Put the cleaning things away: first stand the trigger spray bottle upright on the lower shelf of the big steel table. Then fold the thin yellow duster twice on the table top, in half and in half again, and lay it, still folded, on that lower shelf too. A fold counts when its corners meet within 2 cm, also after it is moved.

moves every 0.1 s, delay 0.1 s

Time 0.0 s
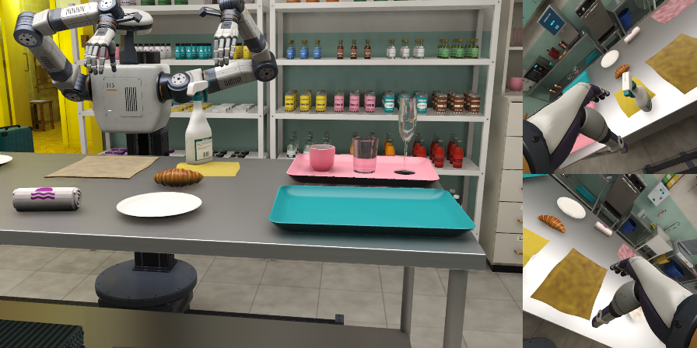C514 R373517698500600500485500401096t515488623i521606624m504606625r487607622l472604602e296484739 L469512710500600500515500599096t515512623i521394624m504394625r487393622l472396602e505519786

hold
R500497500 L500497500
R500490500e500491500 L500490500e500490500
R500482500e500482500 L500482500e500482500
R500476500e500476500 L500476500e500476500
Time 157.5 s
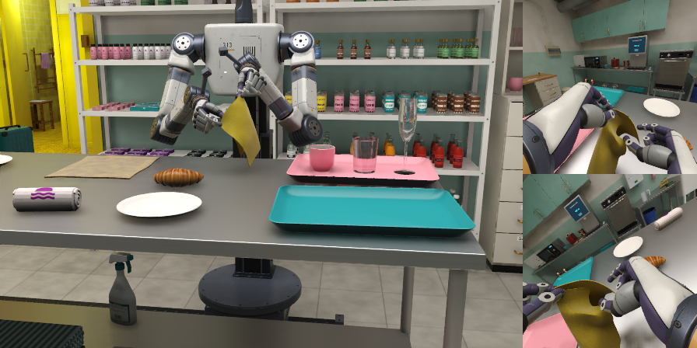C514 R473554644578536450446500416023t515520624i515573625m507543574r490540566l479539559e409577751 L486536653468570436445542572000t518450623i515437624m507455562r490457556l478459551e540574722

Ri500495500
Rt500504500i500495500
Rt500504500
Ri500495500
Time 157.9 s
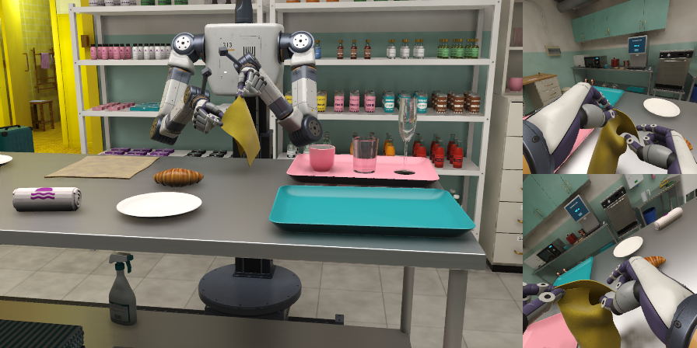C514 R473554644578536450446500416015t515525624i515568625m507543574r490540566l479539559e409577751 L486536653468570436445542572000t518450623i515437624m507455562r490457556l478459551e540574722

Rt500504500i500495500
Rt500504500i500495500
Rt500504500i500495500
Rt500504500i501495500
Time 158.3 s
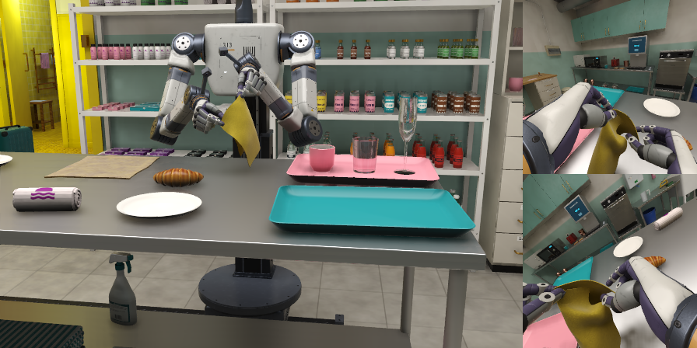C514 R473554644578536450446500416007t515530624i516562625m507543574r490540566l479539559e409577751 L486536653468570436445542572000t518450623i515437624m507455562r490457556l478459551e540574722

Rt500504500i501495500
Rt500504500i501495500
Rt499504500i500495500
Rt499504500i500495500
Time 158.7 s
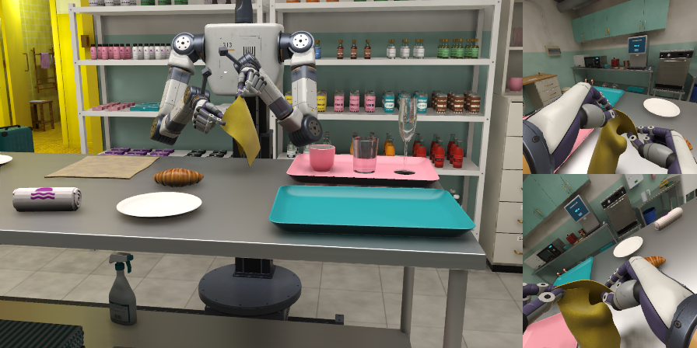C514 R473554644578536450446500416000t515535624i516556626m507543574r490540566l479539559e409577751 L486536653468570436445542572000t518450623i515437624m507455562r490457556l478459551e540574722

Rt500504500i501495499
Rt500505500i501494499
Rt500506500
Rt500507499
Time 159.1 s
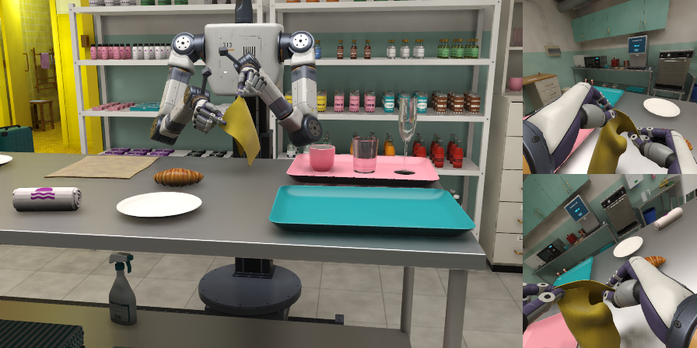C514 R473554644578536450446500416000t515538625i517553626m507543574r490540566l479539559e409577751 L486536653468570436445542572000t518450623i515437624m507455562r490457556l478459551e540574722

Rt501508497i501494498
Rt502522491i503480491m500500498r500500498l500500499
Rt504535483i506468483m500500497r500500497l500500497
Rt505541479i507464478m500500497
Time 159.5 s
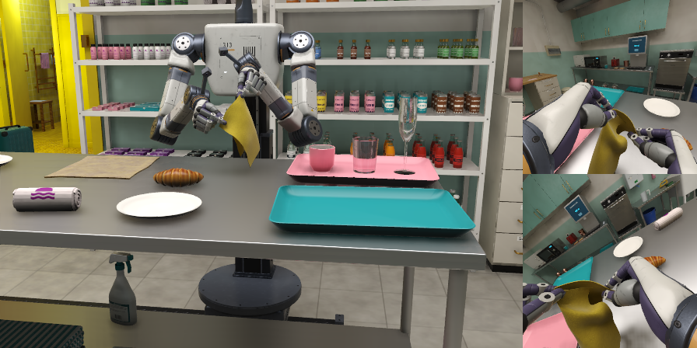C514 R473554644578536450446500416000t515537625i517551625m507543574r490540566l479539559e409577751 L486536653468570436445542572000t518450623i515437624m507455562r490457556l478459551e540574722

Rt505540479m500500497r500500497l501500497
Rm500500497r500500497
Rm500500497r500500497l501501498
Rm500500497r500500497l500500498
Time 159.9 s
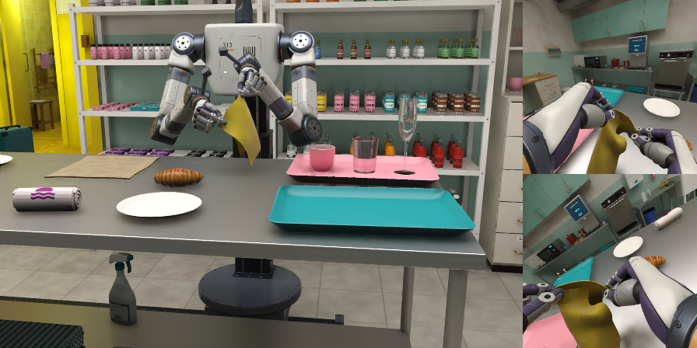C514 R473554644578536450446500416000t515538625i517551625m507543569r490540562l479539555e409577751 L486536653468570436445542572000t518450623i515437624m507455562r490457556l478459551e540574722

Rm500500497l500500498
Rm500500497r500501497l500500498
Rm500500497l500501498
Rm500501498
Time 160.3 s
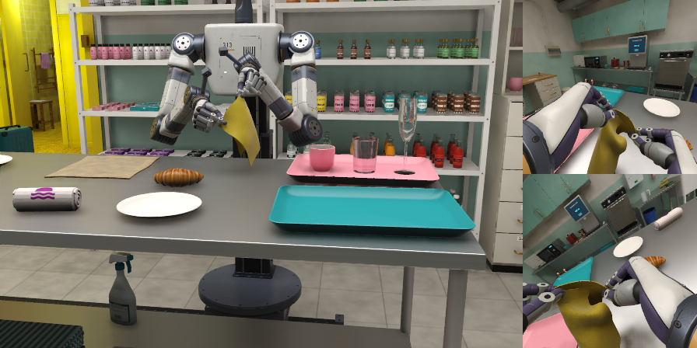C514 R473554644578536450446500416000t515539625i517551625m507543566r490540559l479540553e409577751 L486536653468570436445542572000t518450623i515437624m507455562r490457556l478459551e540574722

Rr499501498l500501499
Rm500501499l500501499
Rm500501499r499501499
Rr500502499
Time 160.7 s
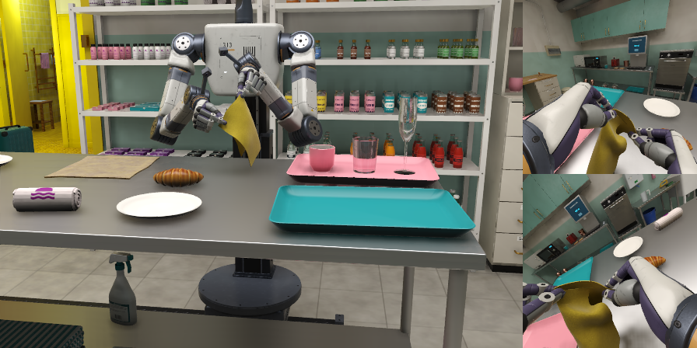C514 R473554644578536450446500416000t515539625i517551625m507544563r490542556l478541551e409577751 L486536653468570436445542572000t518450623i515437624m507455562r490457556l478459551e540574722

R499499501500499501500 L499500500500501500500
R497495503499498504500 L499500501500505500500e509499498
R494491505498498507500 L498501501500509500500e519497496
R491488506498497511500 L498501501500513500500
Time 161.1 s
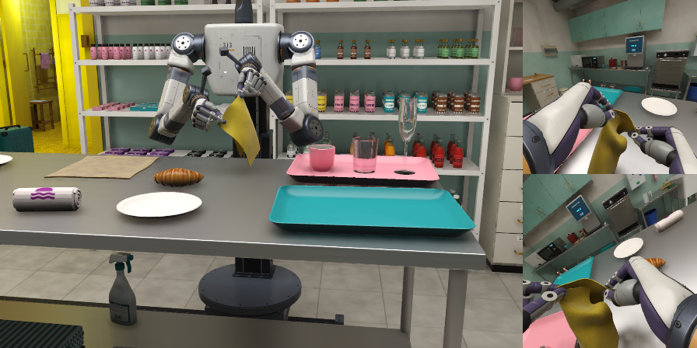C514 R472553645578538450447498415000t515539625i517551625m507545563r490543556l478542551e408577751 L485536653465570437449542575000t518450623i515437624m507455562r490457556l478459551e542574722

R490487508498497513500 L497501502500516501500
R489485509497496515500 L496500503500519501500
R489484510497496515500 L495500502499520501500e531496500
R488483510497496516500 L495500502499520501500e532493498
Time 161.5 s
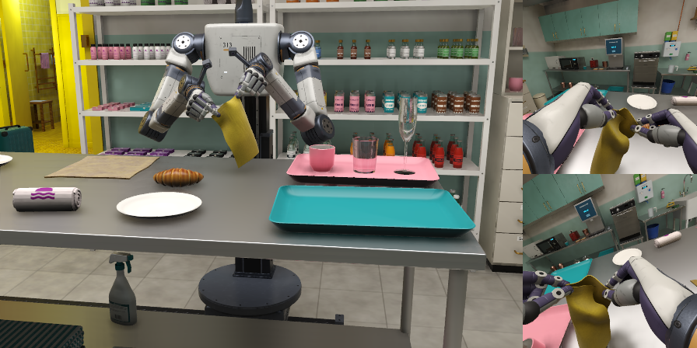C514 R468548649572550452453484413000t514539625i517551625m507545563r490543556l478541551e400573748 L483536654451569447467542585000t518450623i515437624m507455562r490457556l478459551e551574722

R488484510498496516500 L496501502500520501500
R489484509497496516500 L496500502500520501500
R489484509497496516500e476480492 L495501502500520501500
R489484510497495516500 L495501501500520501500
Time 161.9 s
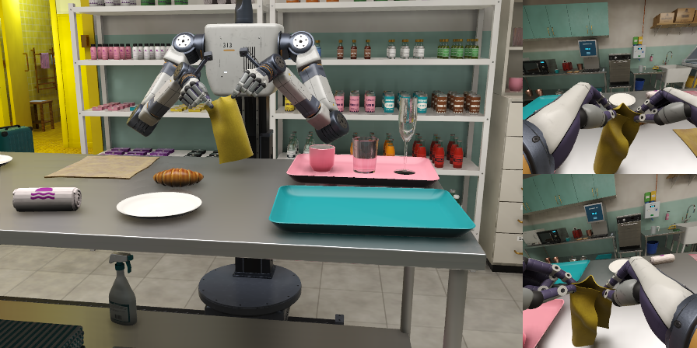C514 R462542652561563453463470412000t514539625i517551625m507545563r490543556l478541551e391566744 L480536655438568462492542590000t517450623i515437624m507455562r490457556l478459551e564570722

R488484510498495515500 L495501501500520501500
R489484509498496515500 L495501501500519500500
R489485509497496514500 L495501502500518501500
R491487508497497513500 L495500502500516501500
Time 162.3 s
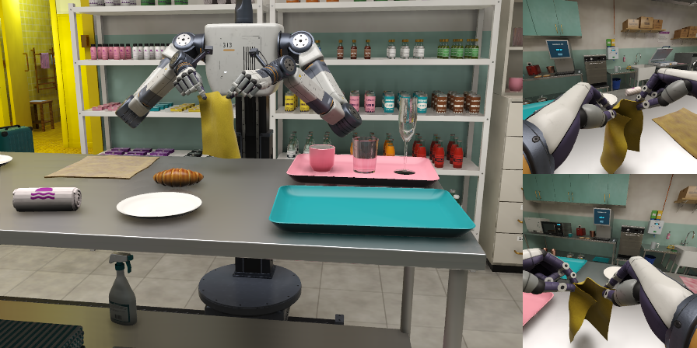C514 R457535656549573453476460412000t514539625i517551625m507545563r490543556l478541551e382558741 L478537656429568481517542589000t517450623i515437625m507455562r490457556l478459551e575564720

R493490507498497511500 L496501501500513501500
R495492505499498508500 L497500501500510500500
R496495504499498505500 L498501500500507500500
R498497502
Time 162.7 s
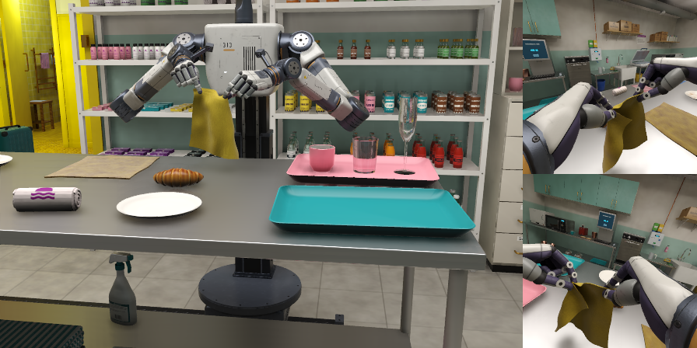C514 R454532659541578452485454413000t514539625i517551625m507545563r490543556l478541551e378552739 L476537657427568493531543585000t517450623i515437625m507455562r490457556l478459551e581559718

L500500500
hold
hold
hold
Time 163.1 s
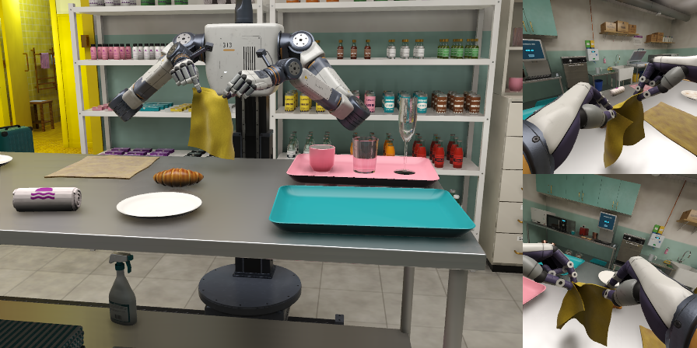C514 R453531659540578452486453413000t514539625i517551625m507545563r490543556l478541551e377551739 L476537657426567495533543584000t517450623i515437625m507455562r490457556l478459551e581558717

hold
hold
hold
hold
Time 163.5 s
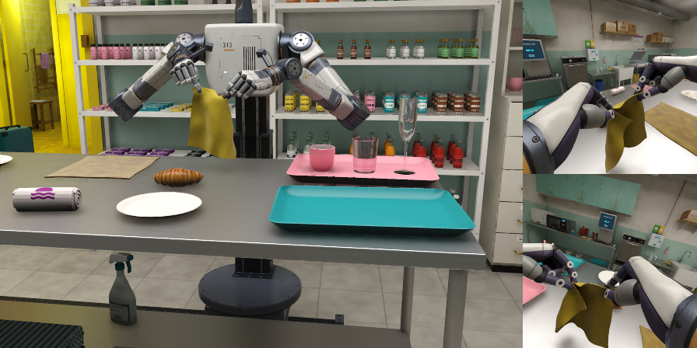C514 R453531659540578452486453413000t514539625i517551625m507545563r490543556l478541551e377551739 L476537657426567494533543584000t517450623i515437625m507455562r490457556l478459551e581558717

hold
hold
hold
hold
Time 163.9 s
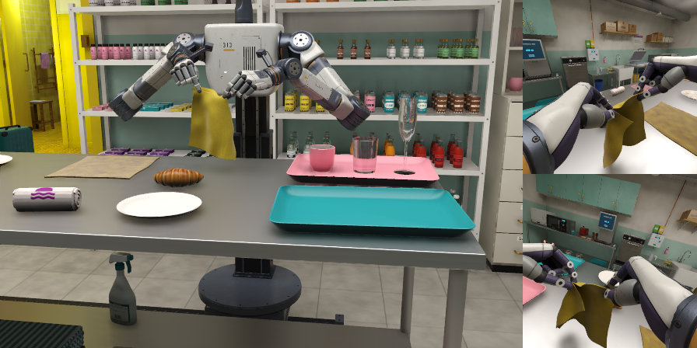C514 R453531659540578452486453413000t514539625i517551625m507545563r490543556l478541551e377551739 L476537657426567494533543584000t517450623i515437625m507455562r490457556l478459551e581558717

Lt502472485i505529487m500500501r499500500
L501499500t500491495i503517494m500500503r500500503l501501503
L502498500t498518501i500498499m500503506r500502508
L502498500t497528502i498489501m500503509r500502506l501502507
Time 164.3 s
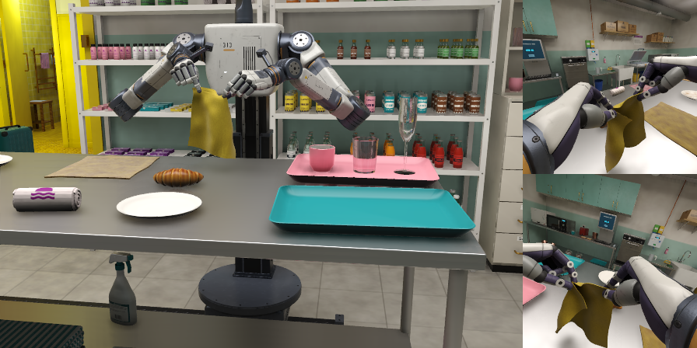C514 R453531659540578452486453413000t514539625i517551625m507545563r490543556l478541551e377551739 L476537657426567495533543584000t518451623i516436625m507455564r490458558l479459552e581558717

L502498500t497530501i499486501m500500504r500501503l500501504
L503498500t499520500m500500503r500500502
L506494500t500508500i500497500m500499504r500500502l500500502
L511490501t500502500r500500502
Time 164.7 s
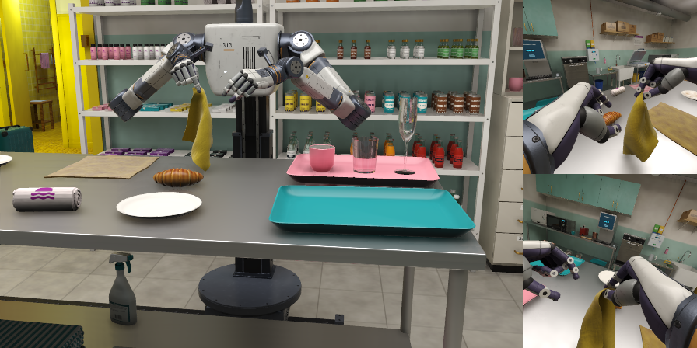C514 R453531659540578452486453413000t514539625i517551625m507545563r490543556l478541551e377551739 L478536657426567495533543584025t515481624i515424625m507457571r490459563l478461557e582557717

L518488503r500500502
R500500500 L524489504r500500502l500500501
L528494507501501500500
L529499509
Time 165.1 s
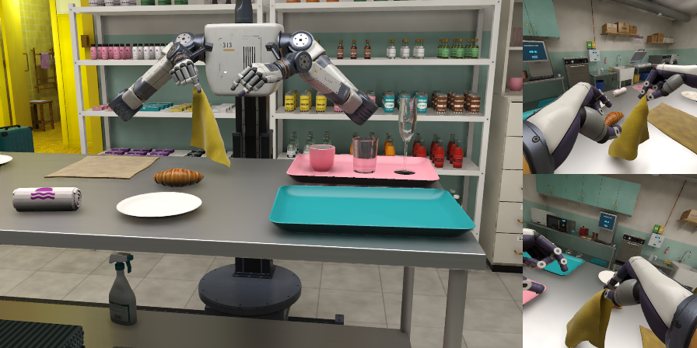C514 R453531659540578452486453413000t514539625i517551625m507545563r490543556l478541551e377551739 L485531659426567494533543584026t515482624i515424625m507457574r490460566l478461559e588553719

L526502509
L522503508
L517503507
L512503505
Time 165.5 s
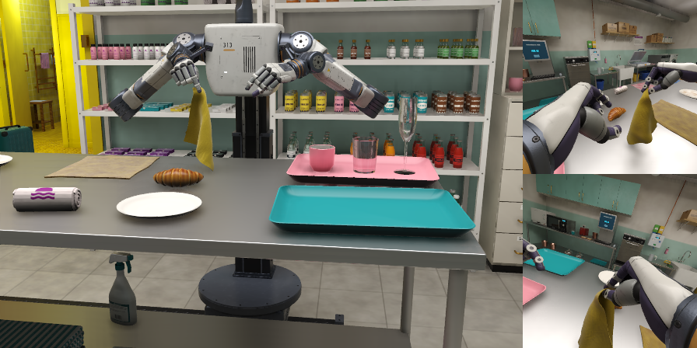C514 R453531659540578452486453413000t514539625i517551625m507545563r490543556l478541551e377551739 L496532663426567495533542584026t515482624i515424625m507457574r490459566l478461559e599548727

L506502502
hold
L500500500
hold
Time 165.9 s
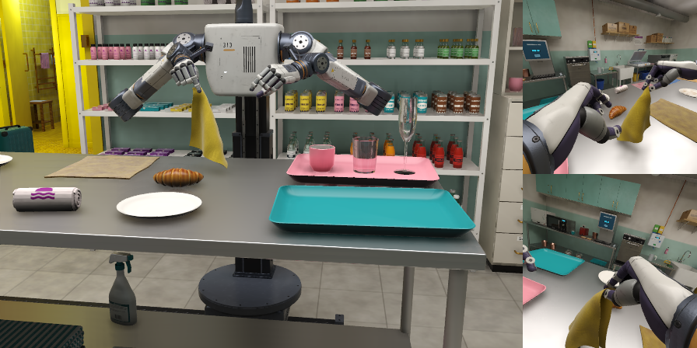C514 R453531659540578452486453413000t514539625i517551625m507545563r490543556l478541551e377551739 L498533664426567496533542584026t515482624i515424625m507457574r490459566l478461559e603546730

hold
hold
hold
hold
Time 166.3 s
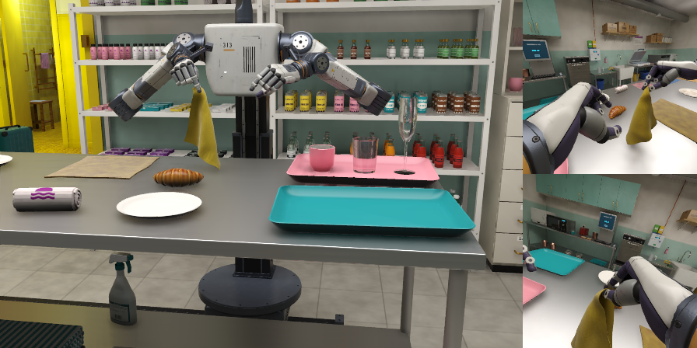C514 R453531659540578452486453413000t514539625i517551625m507545563r490543556l478541551e377551739 L498533664426567496533542584026t515482624i515424625m507457574r490459566l478461559e603546730

hold
hold
hold
hold
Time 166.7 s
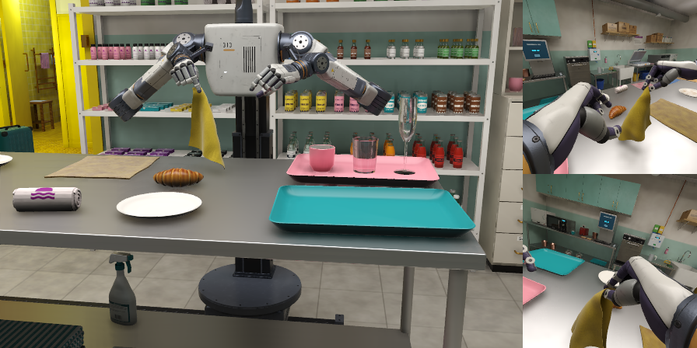C514 R453531659540578452486453413000t514539625i517551625m507545563r490543556l478541551e377551739 L498533664426567496533542584026t515482624i515424625m507457574r490459566l478461559e603546730

hold
hold
hold
hold
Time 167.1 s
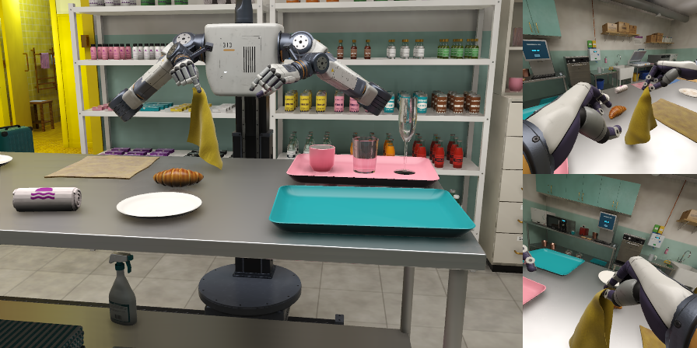C514 R453531659540578452486453413000t514539625i517551625m507545563r490543556l478541551e377551739 L498533664426567496533542584026t515482624i515424625m507457574r490459566l478461559e603546730

hold
hold
hold
hold
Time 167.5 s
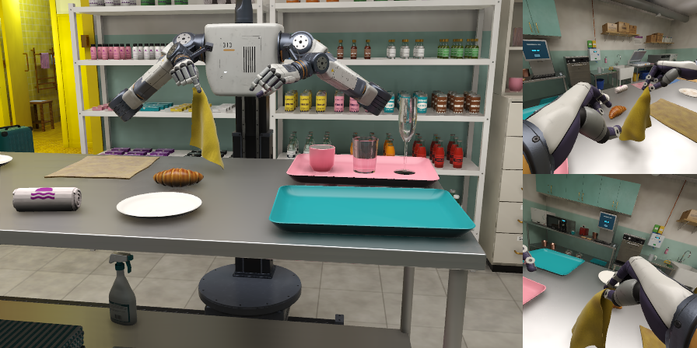C514 R453531659540578452486453413000t514539625i517551625m507545563r490543556l478541551e377551739 L498533664426567496533542584026t515482624i515424625m507457574r490459566l478461559e603546730

hold
hold
hold
hold
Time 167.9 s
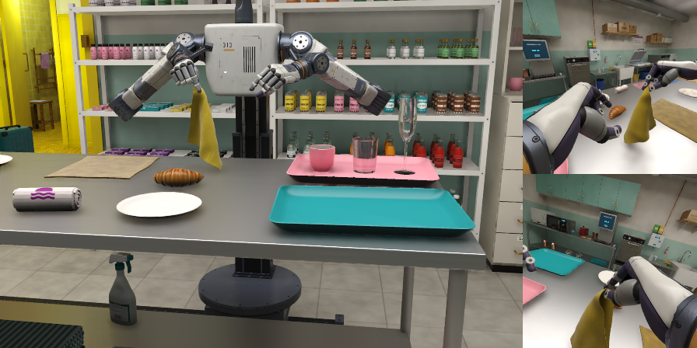C514 R453531659540578452486453413000t514539625i517551625m507545563r490543556l478541551e377551739 L498533664426567496533542584026t515482624i515424625m507457574r490459566l478461559e603546730

hold
hold
hold
hold
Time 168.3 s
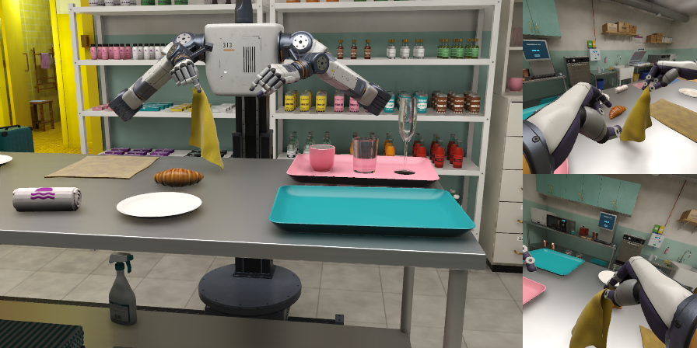C514 R453531659540578452486453413000t514539625i517551625m507545563r490543556l478541551e377551739 L498533664426567496533542584026t515482624i515424625m507457574r490459566l478461559e603546730

hold
hold
hold
hold
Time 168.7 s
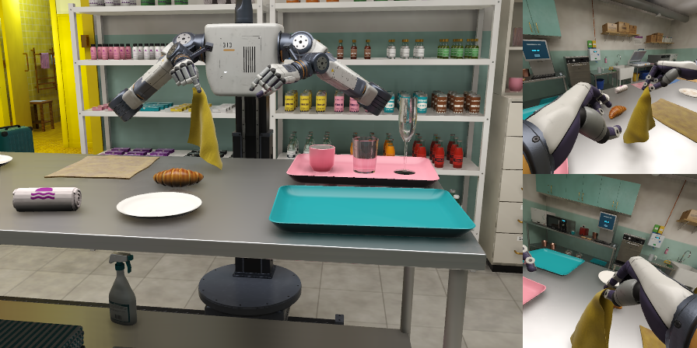C514 R453531659540578452486453413000t514539625i517551625m507545563r490543556l478541551e377551739 L498533664426567496533542584026t515482624i515424625m507457574r490459566l478461559e603546730

hold
hold
hold
hold
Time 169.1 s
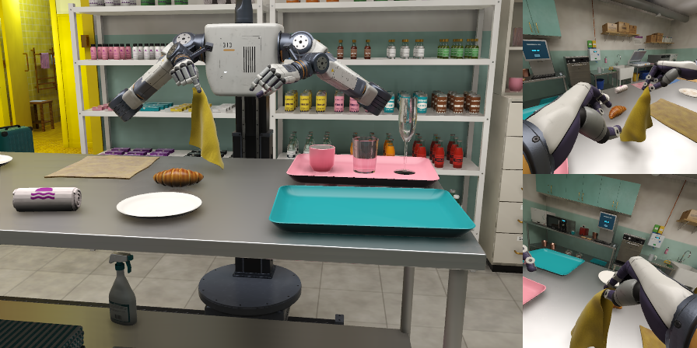C514 R453531659540578452486453413000t514539625i517551625m507545563r490543556l478541551e377551739 L498533664426567496533542584026t515482624i515424625m507457574r490459566l478461559e603546730

hold
hold
hold
hold
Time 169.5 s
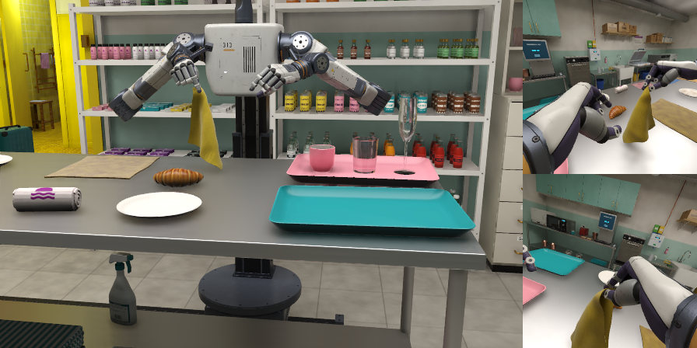C514 R453531659540578452486453413000t514539625i517551625m507545563r490543556l478541551e377551739 L498533664426567496533542584026t515482624i515424625m507457574r490459566l478461559e603546730

hold
hold
hold
hold
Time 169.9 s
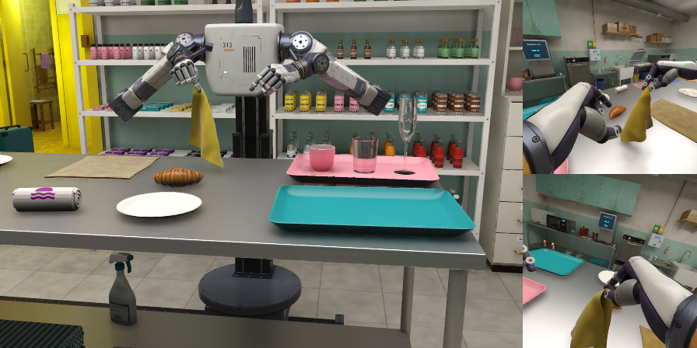C514 R453531659540578452486453413000t514539625i517551625m507545563r490543556l478541551e377551739 L498533664426567496533542584026t515482624i515424625m507457574r490459566l478461559e603546730

hold
hold
hold
hold
